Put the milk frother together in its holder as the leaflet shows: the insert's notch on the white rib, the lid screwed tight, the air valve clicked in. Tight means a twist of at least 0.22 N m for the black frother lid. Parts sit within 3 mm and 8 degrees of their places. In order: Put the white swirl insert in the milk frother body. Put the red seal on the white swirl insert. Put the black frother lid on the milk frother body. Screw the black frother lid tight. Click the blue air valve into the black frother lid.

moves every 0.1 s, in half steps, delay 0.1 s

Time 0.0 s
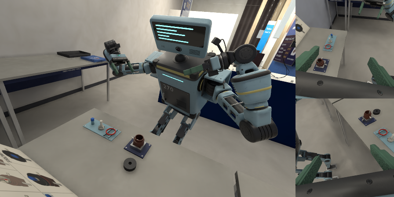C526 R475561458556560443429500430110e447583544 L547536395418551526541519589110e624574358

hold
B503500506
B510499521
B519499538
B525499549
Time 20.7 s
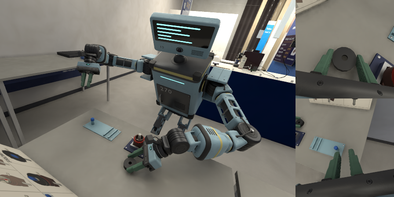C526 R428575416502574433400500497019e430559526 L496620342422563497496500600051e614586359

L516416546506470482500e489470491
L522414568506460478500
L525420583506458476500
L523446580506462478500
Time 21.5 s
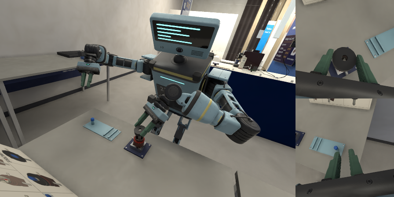C526 R428575416502574433400500497019e430560526 L503596363444578473456500590051e604574356

L500520502
hold
hold
hold
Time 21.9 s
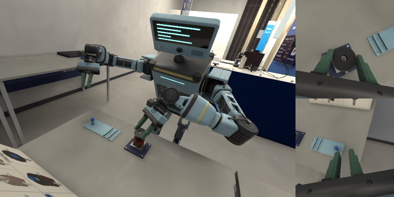C526 R428575416502574433400500497019e430560526 L503602365446580472454500589051e604576357

L500506500
L500512498
L502510500498500502500
L502504502495500506500
L502500500490500517500
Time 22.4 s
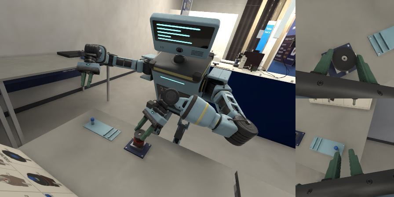C526 R428575416502574433400500497019e430560526 L503604365446579472454500589051e605577357

L500502498485500529500
L500504498485500529500
L500502500490500519500e524516504
L498500500495500510500
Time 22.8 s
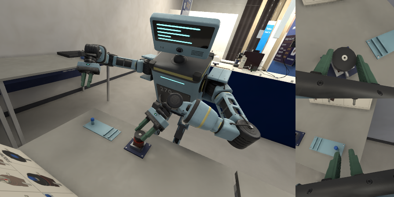C526 R428575416502574433400500497019e430560526 L504604365434567466454500589051e611583358

hold
hold
hold
L500504500
L500508500
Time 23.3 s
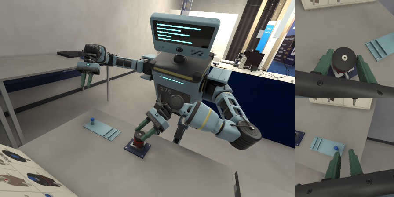C526 R428575416502574433400500497019e430559526 L503604365431563464454500589051e612583358

L500510500
L500510500
hold
hold
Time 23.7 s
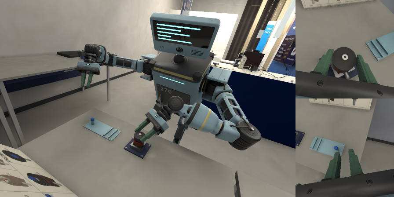C526 R428575416502574433400500497019e430559526 L503606365431563464454500589051e612584358

L500504500500500500510
L500504500500500500509
hold
hold
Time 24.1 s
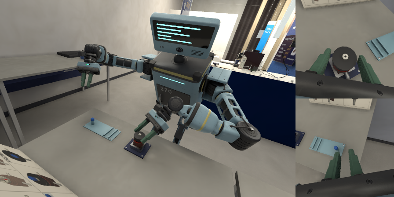C526 R428575416502574433400500497019e430560526 L503606365431563464454500589060e613585358

L502500500500492498500
L502500498502476498500
L500500498507458495500
L500502498511438487500
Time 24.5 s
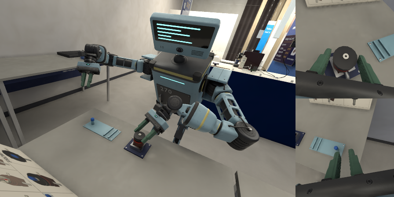C526 R428575416502574433400500497019e430559526 L504606364434563459447500585060e610585358

L502502500520426482500e388474512
L504502502532422479500e393438510
L506500501540422480500e411420510
L506500501546424484500e431420512
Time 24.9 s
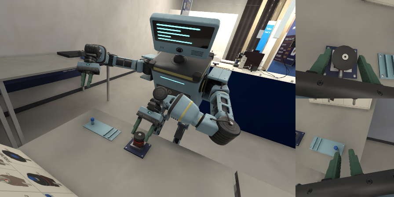C526 R428575416502574433400500497019e430560526 L504607364468577445413499548060e589580361

L504500502549424490500e453428510
R500500500 L504500504550426499500e473436506
L502500504550424507500e490444501
L500498504545424512500e506462497
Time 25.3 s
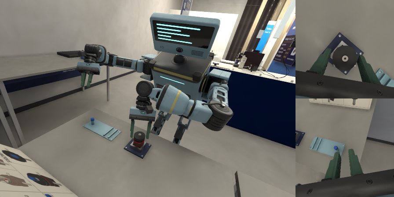C526 R428575416502574433400500497019e430560526 L505607365502595468400499493060e578564363

L500498504537424515500
L500500502527426514500
L500502502517438512500
L500500500507456507500
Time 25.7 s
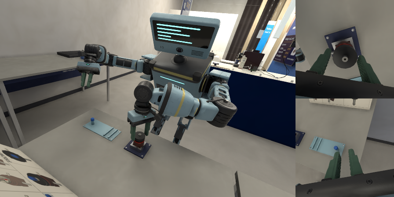C526 R428575416502574433400500497019e430560526 L505607365503600496420500440060e580561362

L500500500502474502500
hold
hold
hold
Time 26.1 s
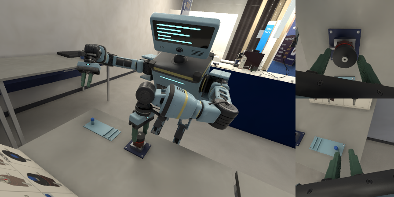C526 R428575416502574433400500497019e430560526 L505607365500600500436500423060e581562361

L500500500500500500485
hold
hold
hold
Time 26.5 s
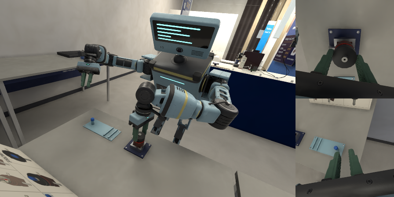C526 R428575416502574433400500497019e430560526 L505607365500600500436500423050e581562361

L500500500500526500500
L500500500500570500492
L502500500500600500500
L502500502498610498500
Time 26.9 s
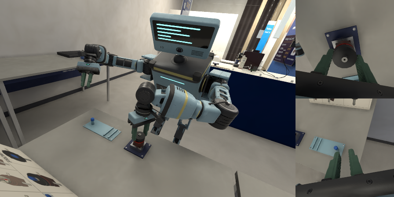C526 R428575416502574433400500497019e430560526 L505607365500600500414500449050e581562361

L502500502498612498500
L500502500500612498500
L502502500500612498500
L502502500498612498500
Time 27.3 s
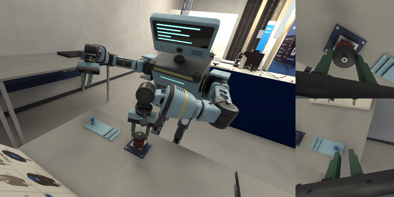C526 R428575416502574433400500497019e430560526 L505607365500600500405500530050e581562361

L502500500498612498500
L502502500498612498500e500490500
L502502500498612498500
L502502500498612498500
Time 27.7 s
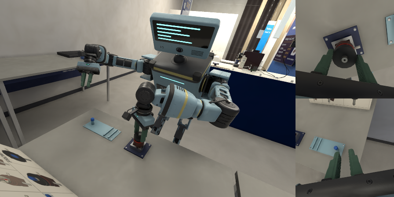C526 R428574416502574433400500497019e430559526 L505607366500600500458500591050e581561361

L502502498498612498500
L502502498498612500500
L502502498498612500500
L502502498498610498500
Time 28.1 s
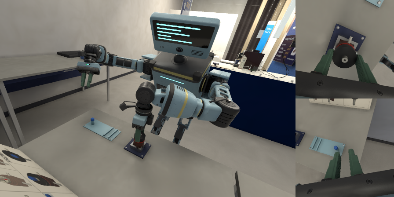C526 R428575416502574433400500497019e430559526 L505607366499600500540500592050e582560361

L500502498498612498500
L500502498498612498500
L500502498498612500500
L500502498498612500500
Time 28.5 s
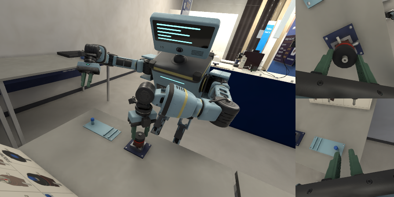C526 R428575416502574433400500497019e430559526 L505607366500600500595500532050e581560361

L500502498498612500500
L500502498498612500500
L500500498500588500500
L500500500500542500500
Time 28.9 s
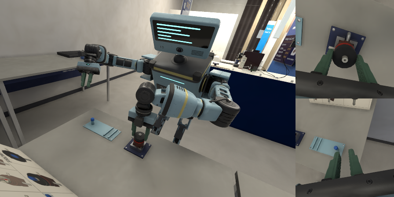C526 R428575416502574433400500497019e430559526 L505607366500600500588500453050e582560361

L500500500500510500500
hold
hold
L500500500498500500510
L500500500498500500509
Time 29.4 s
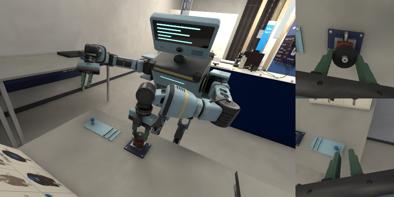C526 R428575416502574433400500497019e430559526 L505607365500600500583500444050e582560361

L500500500500500500500
hold
L500500500500476500500
L500500500500434500500
